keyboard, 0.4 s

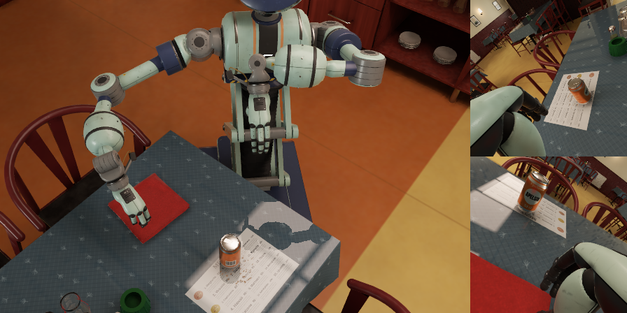R -291 1316 824, 0 100 3, 63 3 -78, 26, tips 15 26 125, 24 68 125, 6 67 125, -10 40 67. L 68 1098 977, 0 100 0, -10 0 99, 96, tips 15 12 123, 21 -106 124, 4 -106 125, -13 -107 122. Camera 1384, 1 78 63, 100 -1 0

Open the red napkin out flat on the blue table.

R> d12 f25 s15 q1 x1
